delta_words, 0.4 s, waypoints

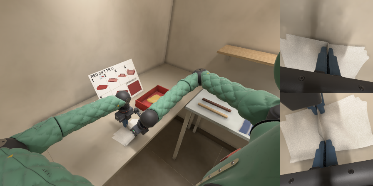R -7 671 537, -33 89 31, 68 0 73, 2. L -70 674 594, 5 100 -3, 69 -1 73, 2. Base. Camera 701, 2 58 82, 100 -3 0

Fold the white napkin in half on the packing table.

R right 1 up 18 tipaway 0 close 1 L up 18 near 1 tipaway 0 close 2 B500500500
